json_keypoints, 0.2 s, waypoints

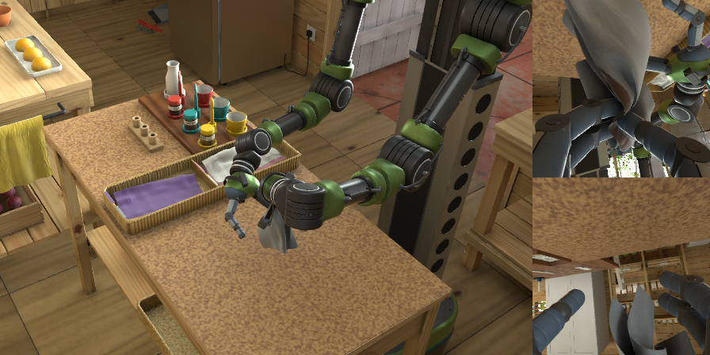R 602 65 129, 17 87 -46, -98 20 4, 70, tips 0 -44 145, 12 44 147, -12 43 146. L 590 155 288, -54 -48 -69, 41 -87 28, 0, tips 0 5 141, 12 -7 145, -12 -8 144. Base. Camera 1273 999 1183, -47 -63 -61, -82 57 3
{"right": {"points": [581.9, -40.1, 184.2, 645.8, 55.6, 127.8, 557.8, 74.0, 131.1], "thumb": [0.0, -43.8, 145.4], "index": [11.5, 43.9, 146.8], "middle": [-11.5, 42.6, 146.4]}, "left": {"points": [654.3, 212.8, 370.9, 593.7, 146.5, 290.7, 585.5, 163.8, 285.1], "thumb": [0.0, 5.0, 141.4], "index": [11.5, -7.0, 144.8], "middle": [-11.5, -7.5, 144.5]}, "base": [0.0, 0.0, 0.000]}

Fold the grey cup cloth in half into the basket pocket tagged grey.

{"right": {"points": [616.1, -38.1, 189.6, 657.2, 65.6, 133.9, 590.1, 72.9, 139.3], "thumb": [0.0, -31.8, 145.4], "index": [11.5, 31.9, 146.8], "middle": [-11.5, 30.6, 146.4]}, "left": {"points": [654.4, 212.6, 370.9, 593.8, 146.3, 290.7, 585.5, 163.7, 285.1], "thumb": [0.0, -7.0, 135.4], "index": [11.5, 4.4, 139.3], "middle": [-11.5, 2.6, 140.1]}, "base": [-0.1, 0.0, 0.000]}
